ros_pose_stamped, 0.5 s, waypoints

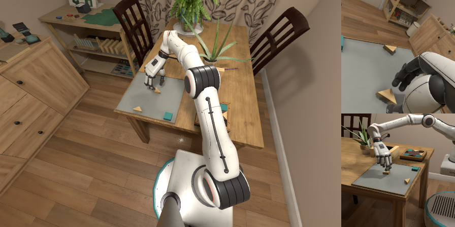R 563 431 67, 0 0 -100, -77 64 0, 43, tips 21 35 177, 34 99 178, 9 99 178, -14 57 94, -30 56 85. Base. Camera 8 177 668, 50 14 -85, 27 -96 0
pose: {position: {x: 0.5626, y: 0.4311, z: 0.0674}, orientation: {x: 0.423, y: -0.906, z: 0.002, w: 0.000}}
gripper: {position: 0.0427}
thumb: {thumb_x: 0.0214, thumb_y: 0.0347, thumb_z: 0.1767}
index: {index_x: 0.0337, index_y: 0.0985, index_z: 0.1784}
middle: {middle_x: 0.0088, middle_y: 0.0990, middle_z: 0.1782}
ring: {ring_x: -0.0142, ring_y: 0.0572, ring_z: 0.0938}
little: {little_x: -0.0303, little_y: 0.0557, little_z: 0.0846}
base: {forward: 0.0000, left: 0.0000, turn_left: 0.000}

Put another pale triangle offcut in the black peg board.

pose: {position: {x: 0.5473, y: 0.4330, z: 0.0392}, orientation: {x: 0.424, y: -0.906, z: 0.001, w: -0.001}}
gripper: {position: 0.0429}
thumb: {thumb_x: 0.0215, thumb_y: 0.0345, thumb_z: 0.1767}
index: {index_x: 0.0334, index_y: 0.0985, index_z: 0.1786}
middle: {middle_x: 0.0087, middle_y: 0.0994, middle_z: 0.1776}
ring: {ring_x: -0.0138, ring_y: 0.0576, ring_z: 0.0935}
little: {little_x: -0.0308, little_y: 0.0553, little_z: 0.0846}
base: {forward: 0.0001, left: 0.0000, turn_left: 0.000}
